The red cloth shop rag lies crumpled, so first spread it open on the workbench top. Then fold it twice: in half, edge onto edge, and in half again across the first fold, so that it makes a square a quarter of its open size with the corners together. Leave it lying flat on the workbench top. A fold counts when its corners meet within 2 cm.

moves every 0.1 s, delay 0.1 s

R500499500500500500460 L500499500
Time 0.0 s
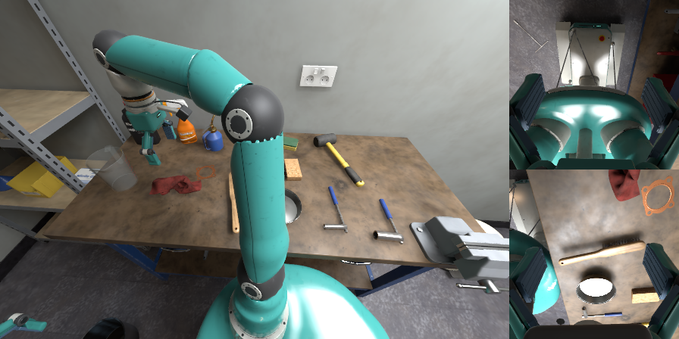C547 R439583346500600500507500600096e501537310 L407604241500600500508500600096e458541190

R498503501501495500460 L501498495500502500500
R493509503501486499460 L502498487500505500500
R488515505502478499500 L502498480500507500500
R485519507503473499460 L502497475500509500500
R484520508503470499460 L503497473500510500500
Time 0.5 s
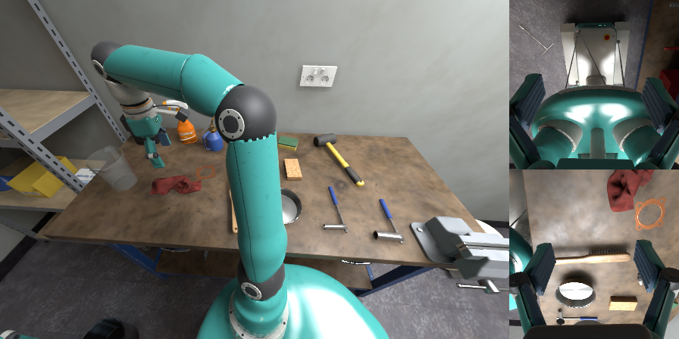C547 R434590348501600503477497597067e497538312 L408604233500600500518500598096e460539184

R483520508503470498461 L504497473500510500500
R483520507504470498500 L503497472500510500500
R483521507504470499500 L502497472499511500500
R484521507503470499500 L503497472499511500500
R484520508503470499500 L504496473500510500500
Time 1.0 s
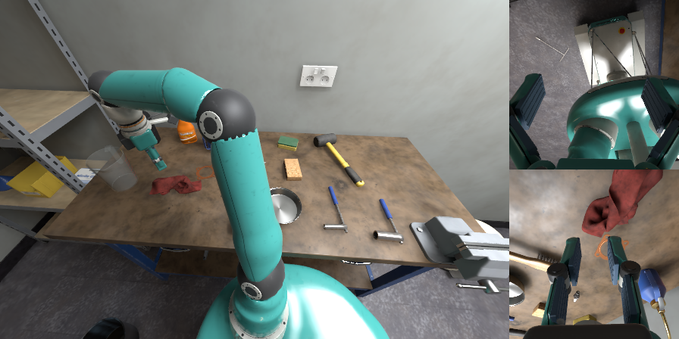C547 R425602352501600509427494569028e489541315 L409603218500600500537500593096e466537174

R483520508503469499500 L503497473500510500500
R483520507503469499500 L502497473499510500500
R483521507504470499500 L503497473499510500500
R483521507504470499500 L503497473500510500500
R484520507503470499500 L503497472500510500500
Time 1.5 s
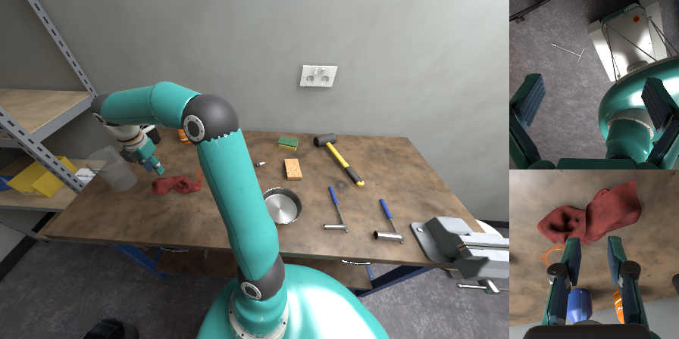C547 R415614356497599515402494517028e482544318 L410602203500600501555500584096e472536165

R483520507503470499500 L503497472499510500500
R483520508503470499500 L503497473499510500500
R483520507503470499500 L503497474499510500500
R485518506503472499500 L503497475500510500500
R487516506503475499500 L503497477500509500500
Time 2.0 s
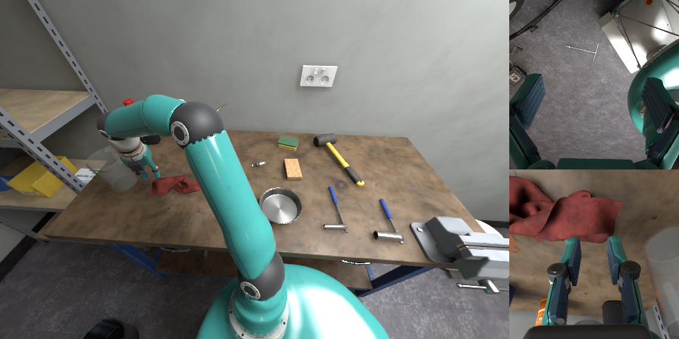C547 R406626360491598516408498461028e474549322 L412601188500600501570500572096e478536159

R489514505502479500500 L502497481499507500500
R491511504502483500500 L501498486499505500500
R494506503502490500500 L501498491500503500500
R498501501501496500500
hold
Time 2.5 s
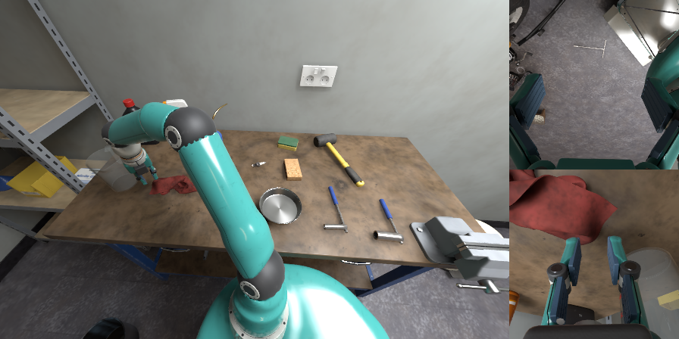C547 R402631362487598517421500439028e471552323 L412601181500600501576500565096e480536157

hold
hold
R500499499
hold
L500498500
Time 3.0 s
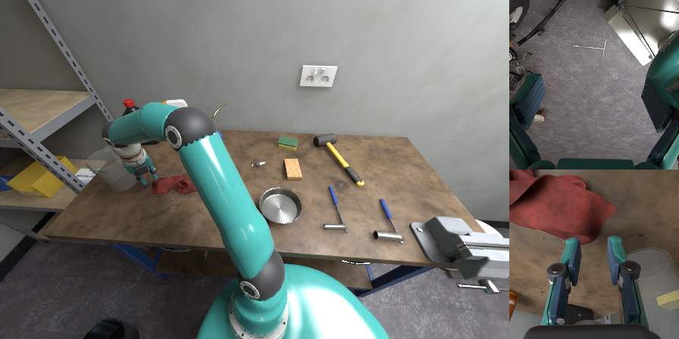C547 R402631362487598517421500439028e471552323 L412601181500600500576500565096e480536157

hold
hold
R501500500
R501510500
R500521501
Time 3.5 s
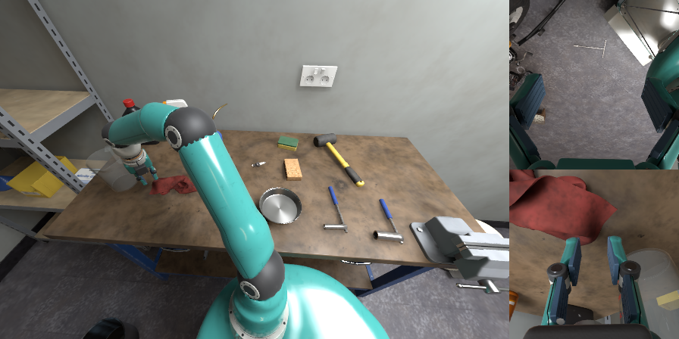C547 R402633362487598517421500439028e471552324 L412600181500600500576500565096e480536157

R500525501
R500523501
R500518500
R500513500
R500507500499500500500
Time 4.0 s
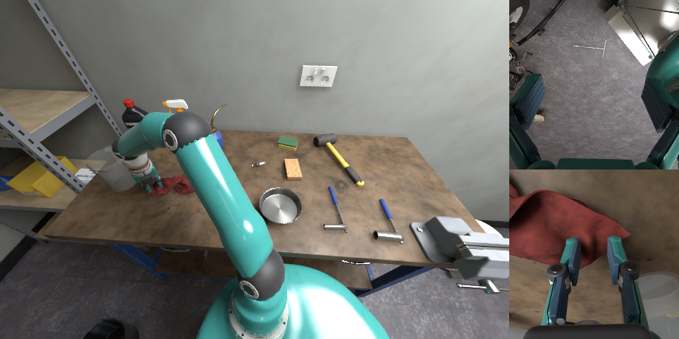C547 R401644362487598517421500439028e468556326 L412600181500600500576500565096e480536157

hold
hold
hold
hold
R501501500
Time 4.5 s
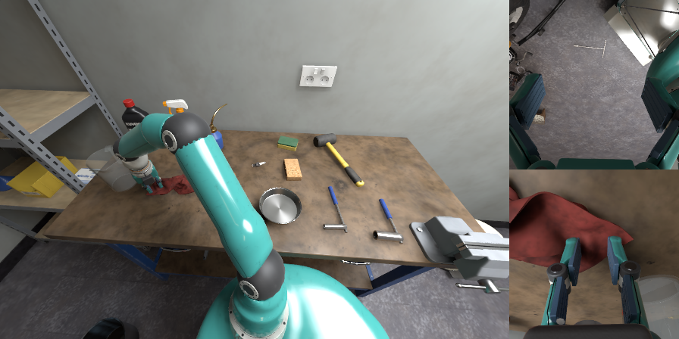C547 R401645362488598516421500439028e467556326 L412600181500600500576500565096e480536157

hold
hold
L501498500
hold
hold
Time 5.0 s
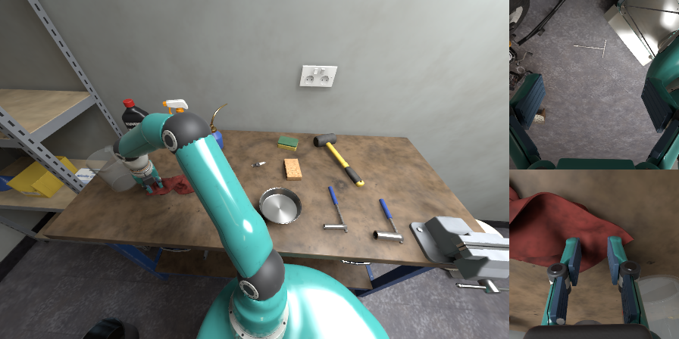C547 R401644362488598516421500439028e468556326 L412600181500600500576500565096e480536157

hold
hold
hold
R501502501500500500490
R502502501500500500490
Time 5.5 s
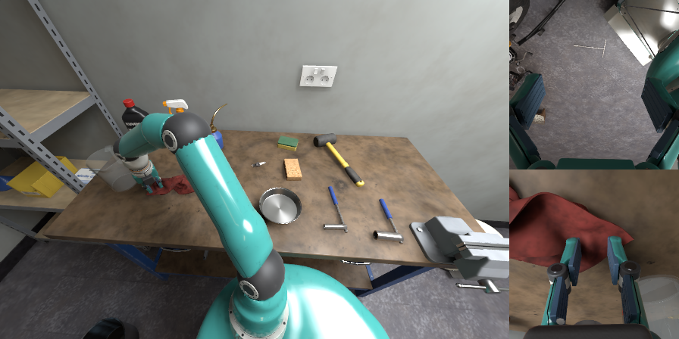C547 R401645362488598516421500439028e467556326 L412600181500600500576500565096e480536157

R503502502500500500490
R503502502499500501490
R502502501499500501482
hold
R500501500500500500500
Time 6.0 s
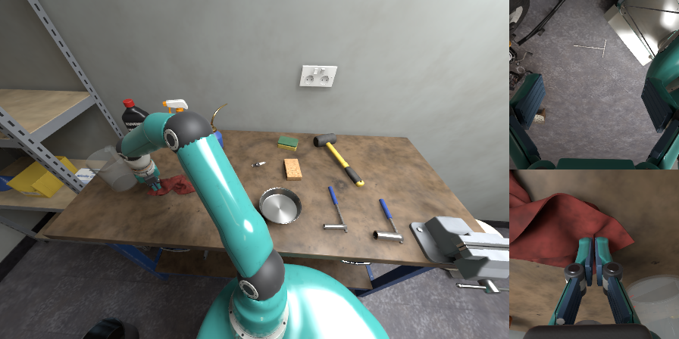C547 R402645363487598516421500439002e468556326 L412600181500600500576500565096e480536157

hold
hold
hold
hold
R500494499499505500500
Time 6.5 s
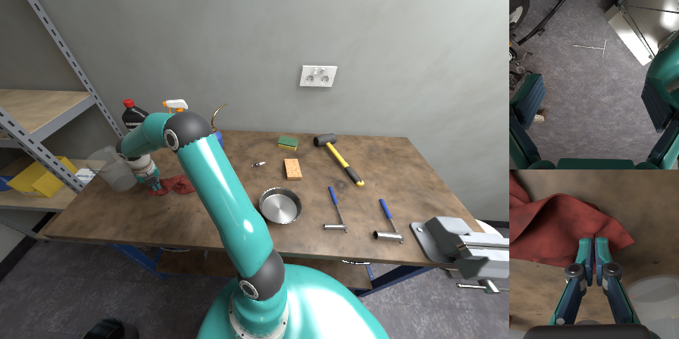C547 R402645363487598516421500439002e468556326 L412600181500600500576500565096e480536157

R500486499499511499500
R499479500499515499500
R499475501498517499500
R500474500498518499500
R500475500498519499500
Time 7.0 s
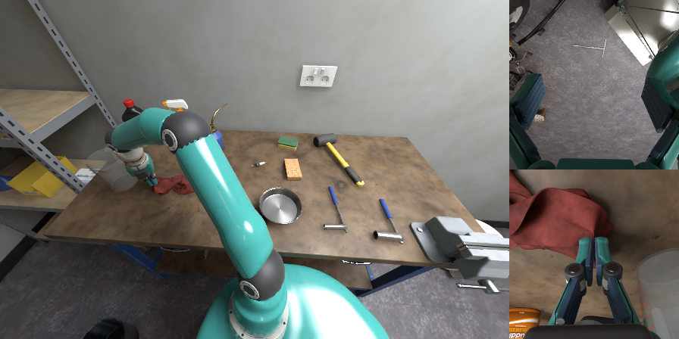C547 R402634363493598516407500463002e468554324 L412600181500600500576500565096e480536157

R500475499498519499500
R500475498498518499500
R501476497499518499500
R501476495499518499500
R500476493501517501500
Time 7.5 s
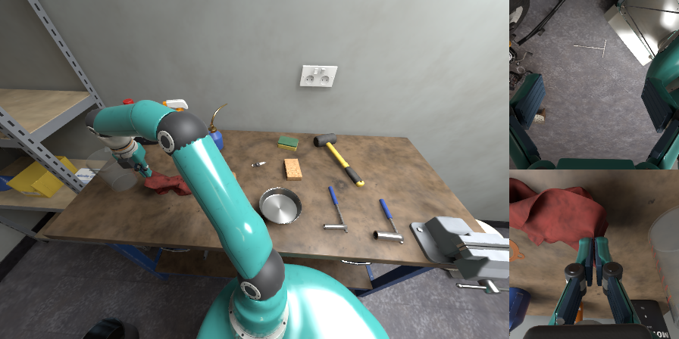C547 R402621362500599515400500497002e467554322 L412600181500600500576500565096e480536157

R500477493505517504500
R501478492507516505500
R501478490508515505500
R501479489509515506500
R501479488509515506500
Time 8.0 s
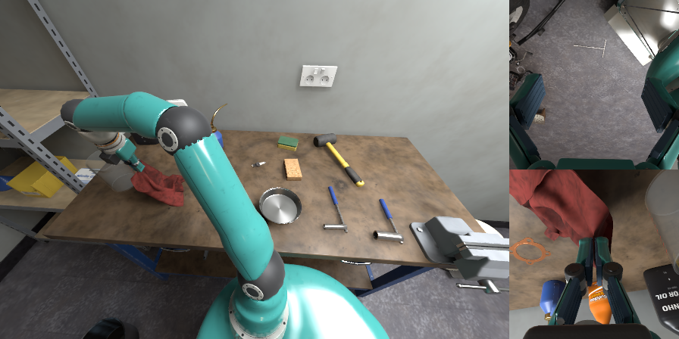C547 R402610357497596528404489526002e472547317 L412600181500600500576500565096e480536157

R501479487509515506500
R501479486509516506500
R502479486508516506500
R502479486508515506500
R502479486509515505500
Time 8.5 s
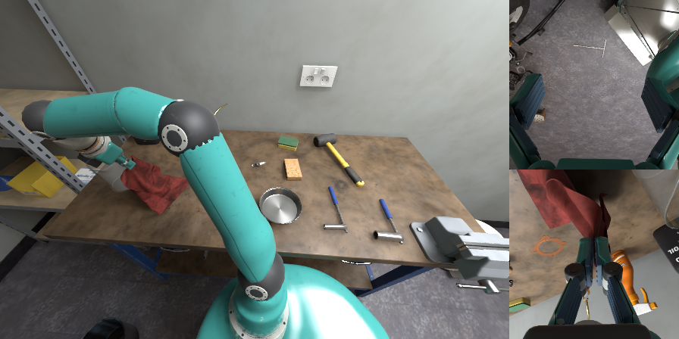C547 R403598349497590544418473549002e476543311 L412600181500600500576500565096e480536157

R501479486509515505500
R501480486509516506500
R502480485509516506500
R502481484509515506500
R502482483509515506500
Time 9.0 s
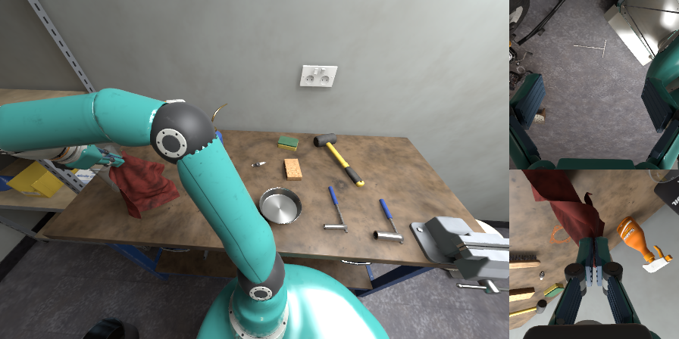C547 R403588341503580559438454564002e474541306 L412600181500600500576500565096e480536157

R502483482509513508500
R502483482509511511500
R502483481510511512500
R502484480510511511500
R501485479509511511500
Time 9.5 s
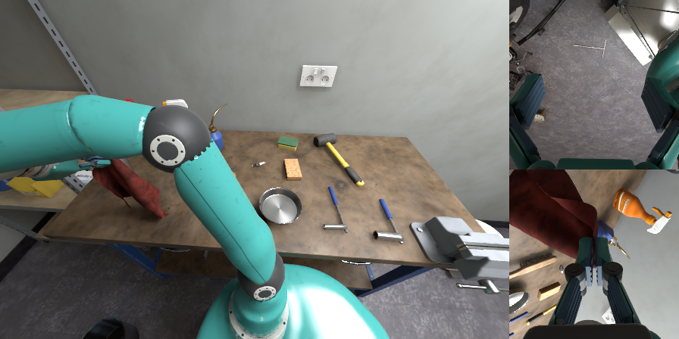C547 R404579330503569572464433565002e473540300 L412600181500600500576500565096e480536157

R501485479509511512500
R502485479510510512500
R503486480510510511500
R502488481509510510500
R501489484507509509500
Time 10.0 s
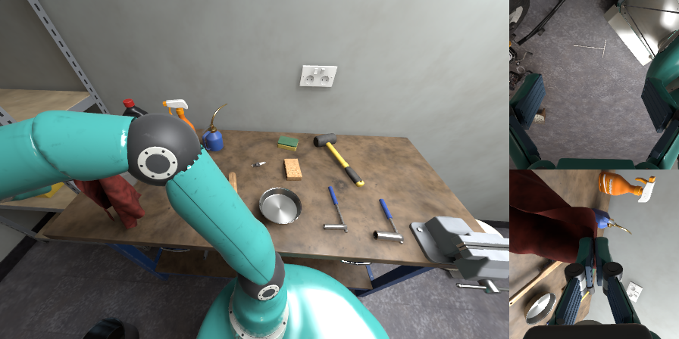C547 R405572319505556583492417556002e470540294 L412600181500600500576500565096e480536157

R501491487506507507500
R502493490505505505500
R502496494503502503500
hold
R500498501
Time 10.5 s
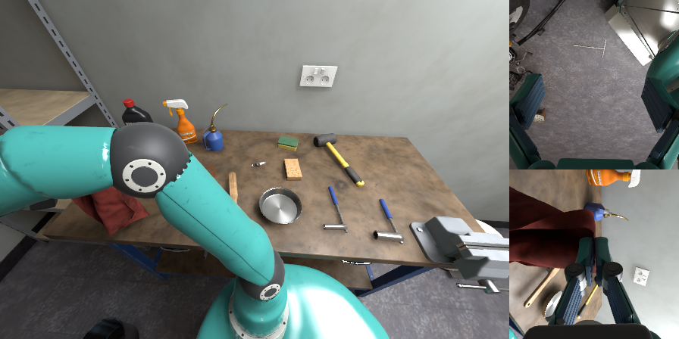C547 R406569315506550586503413550002e469540291 L412600181500600500576500565096e480536157

hold
hold
hold
R501499500
hold
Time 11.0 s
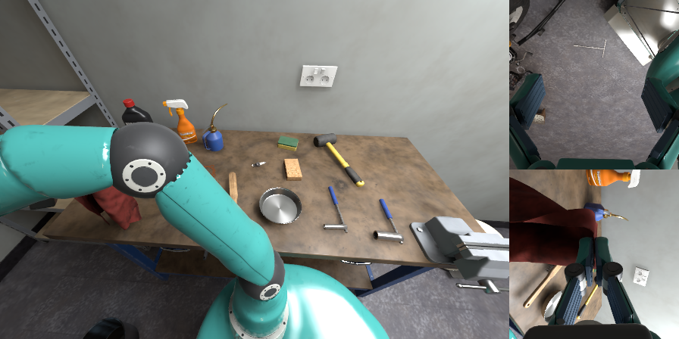C547 R405569315506550586503414550002e469540291 L412600181500600500576500565096e480536157

hold
hold
hold
hold
hold
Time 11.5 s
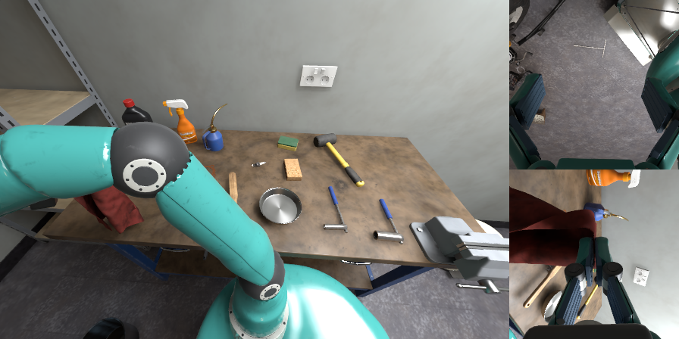C547 R405569315506550586503414550002e469540291 L412600181500600500576500565096e480536157

hold
hold
hold
hold
hold
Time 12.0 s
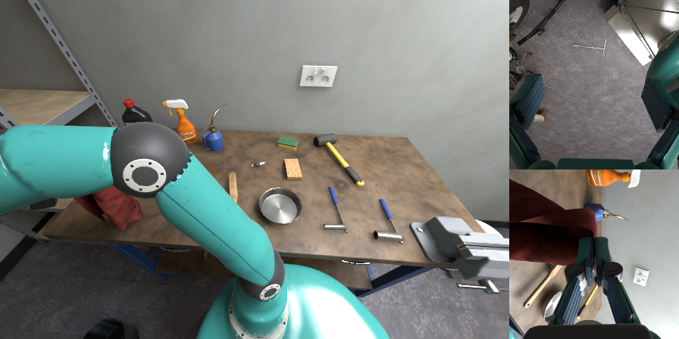C547 R405569315506550586503414550002e469540291 L412600181500600500576500565096e480536157

hold
hold
hold
hold
hold
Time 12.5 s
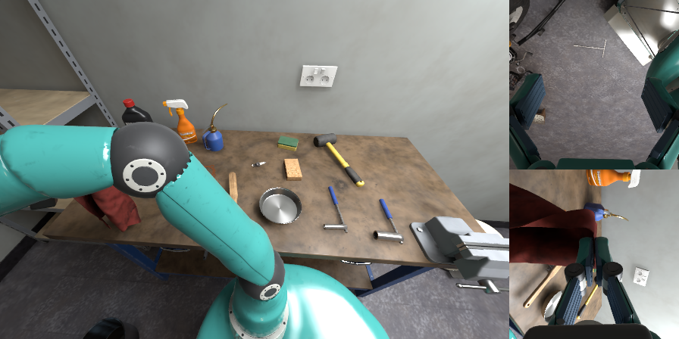C547 R405569315506550586503414550002e469540291 L412600181500600500576500565096e480536157

hold
hold
hold
hold
hold
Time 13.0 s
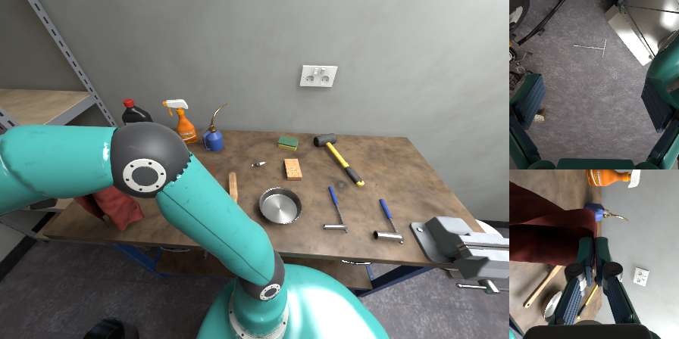C547 R405569315506550586503414550002e469540291 L412600181500600500576500565096e480536157

hold
hold
hold
hold
hold
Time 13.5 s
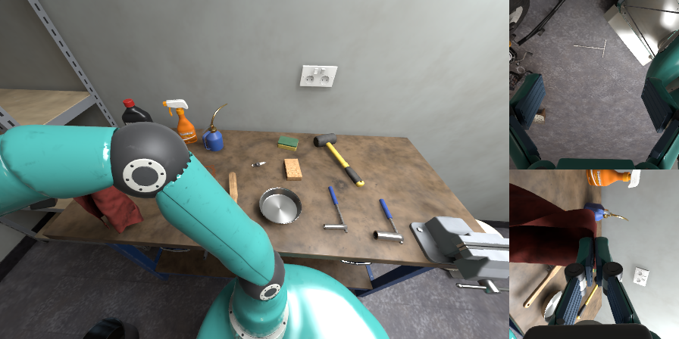C547 R405569315506550586503414550002e469540291 L412600181500600500576500565096e480536157

hold
hold
hold
hold
hold
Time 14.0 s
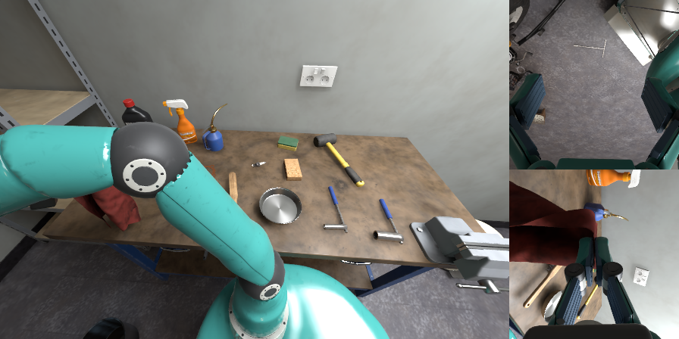C547 R405569315506550586503414550002e469540291 L412600181500600500576500565096e480536157

hold
hold
hold
hold
hold
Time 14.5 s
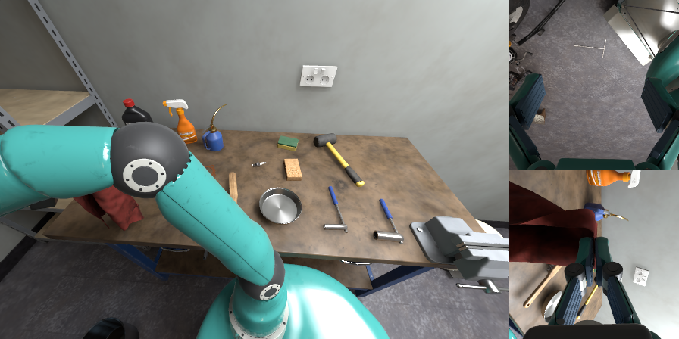C547 R405569315506550586503414550002e469540291 L412600181500600500576500565096e480536157

hold
hold
hold
R500500485
R499501470500501501500
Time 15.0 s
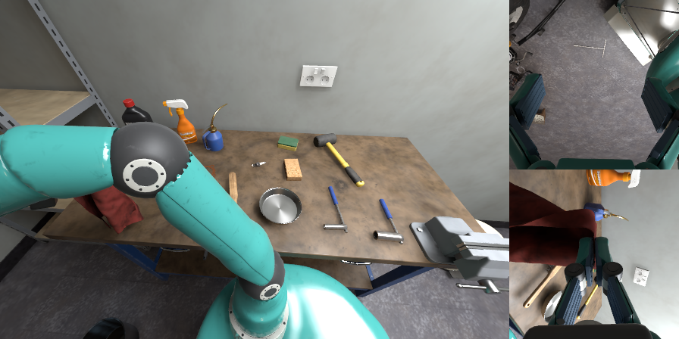C547 R405569312506550586503414550002e468540290 L412600181500600500576500565096e480536157

R498505463498501501500
R498512464495500500500
R499519474490500501500
R500523484484501502500
R500525489481501501500
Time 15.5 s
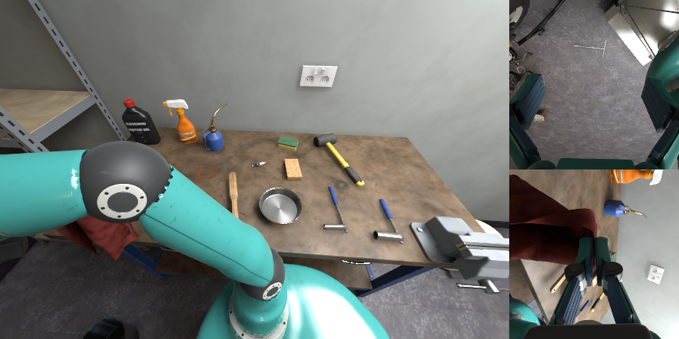C547 R404578296506562578505422562002e465541284 L412600181500600500576500565096e480536157

R500527491481500501500
R500528492481500502500
R500528492481500502500
R501528493481500502500
R500528495481500502500
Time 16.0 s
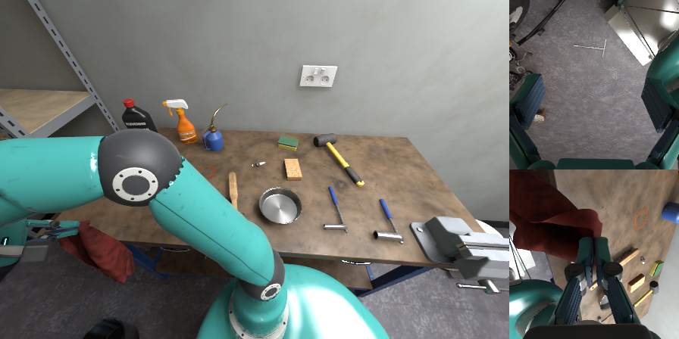C547 R404594292504585552507448585002e468540290 L412600181500600500576500565096e480536157

R500534499482500501500
R501541504484500501500
R501545508484500502500
R501544510484500502500
R502544511484499502500
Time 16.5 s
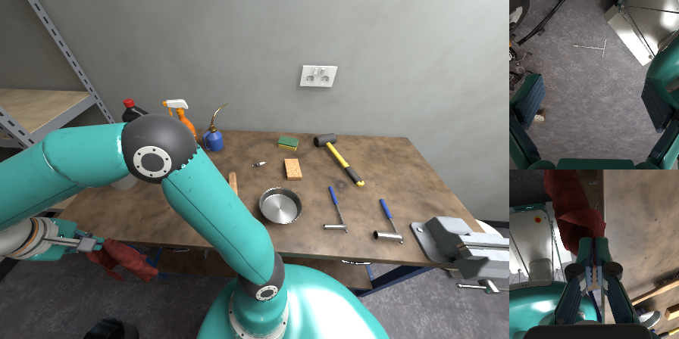C547 R404617294502597523508477597002e470541299 L412600181500600500576500565096e480536157

R502544512484499502500
R502541517484500501500
R502536523485500501500
R503525533487500501500
R504513542489500501500
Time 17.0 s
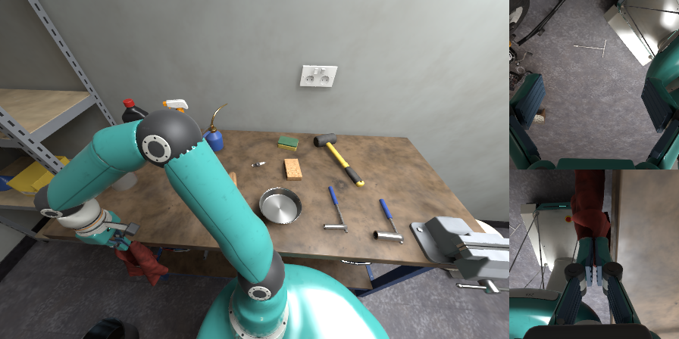C547 R405638306500600495508505600002e469546311 L412600181500600500576500565096e480536157

R505505547492501501500
R506502547495502501500
R507501547498502500500
R508500547500503500500
R508499547501504500500
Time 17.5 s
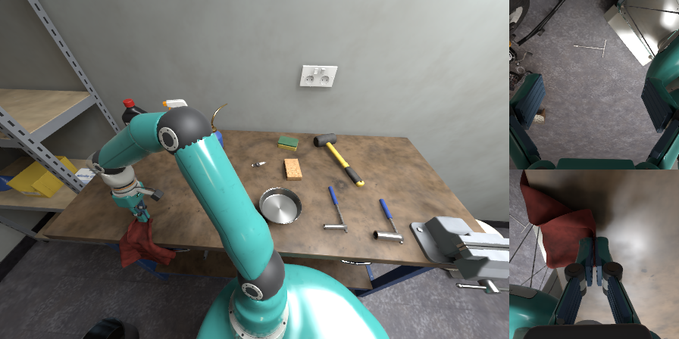C547 R408640332498599486511515598002e471550321 L412600181500600500576500565096e480536157

R509498546501504500500
R513499539502506499500
R516499531505510498500
R518498522507513497500
R520497515508515497500
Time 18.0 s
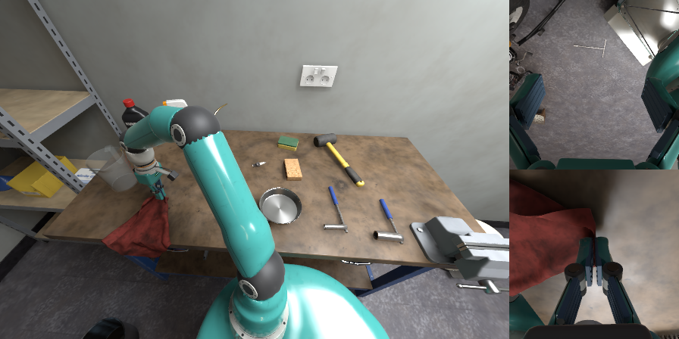C547 R415640351499600492527508596002e474552325 L412600181500600500576500565096e480536157

R521498512508516496500
R522498511508516496500
R522498511508516496500
R522498510509516496500
R525498509509515495500
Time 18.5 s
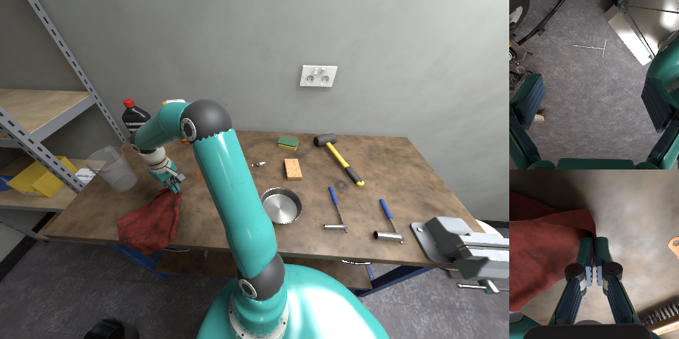C547 R427640357505600507554491584002e480548324 L412600181500600500576500565096e480536157

R528499507509513494500
R533498504510512492500
R537498501511511490500
R536499500511510489500
R532500500510509490500
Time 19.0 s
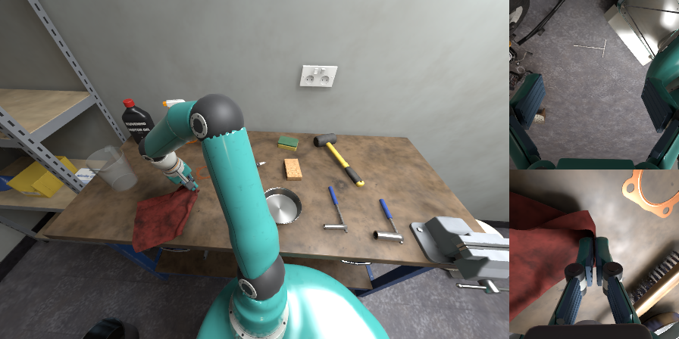C547 R445640359523595523568467566002e485544321 L412600181500600500576500565096e480536157

R522503499503507497500
R512506497495504506500
R505508497490501511500
R500508497488500513500
R498507498489500513500
